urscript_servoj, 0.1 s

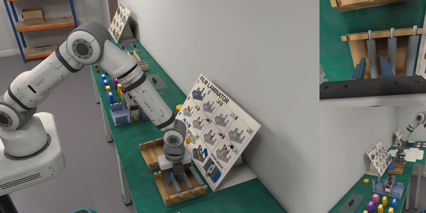R joints 35 47 100 0 33 61, 515 -316 40, 0 0 -100, 99 -11 0, 33. Torso joints 537. Base. Camera 205 -889 789, 35 76 -55, 90 -43 -3
servoj([0.6079, 0.8221, 1.7374, 0.0007, 0.5828, 1.0715])
rq_move(179)
set_torso([0.537])
set_base([0.000, 0.000, 0.0000])

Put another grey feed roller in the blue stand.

servoj([0.6080, 0.8221, 1.7355, 0.0007, 0.5851, 1.0715])
rq_move(232)
